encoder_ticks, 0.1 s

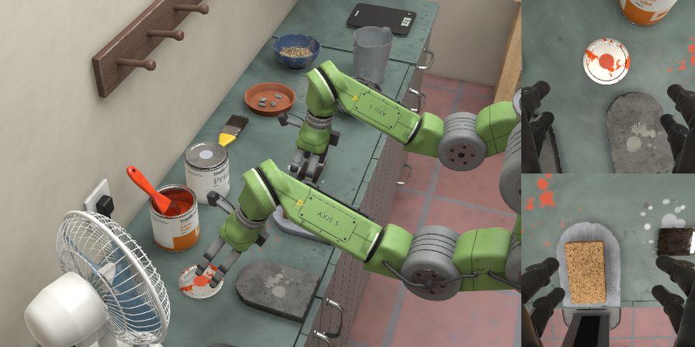R joints -7 -6 47 75 127 138 -136, 522 -147 123, 13 1 -99, 0 -100 -1, 99, tips 19 -58 146, 18 57 147, -18 57 147, -18 -58 147. L joints -1 -14 63 60 38 -106 113, 585 166 134, 37 -8 -93, -22 -98 0, 121, tips 18 69 147, 18 -68 147, -18 -69 147, -18 69 147. Torso joints 780. Camera 197 976 1133, 28 -70 -66, -93 -36 0
1970,1976,2583,2897,3492,3618,501,99,19,-58,146,18,57,147,-18,57,147,-18,-58,147,2031,1893,2762,2734,2480,840,3338,121,18,69,147,18,-68,147,-18,-69,147,-18,69,147,780

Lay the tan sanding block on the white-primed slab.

1975,1981,2592,2888,3483,3629,488,100,19,-58,146,18,58,147,-18,57,147,-18,-58,147,2032,1892,2762,2735,2480,840,3338,121,18,68,147,18,-69,147,-18,-68,147,-18,69,147,780
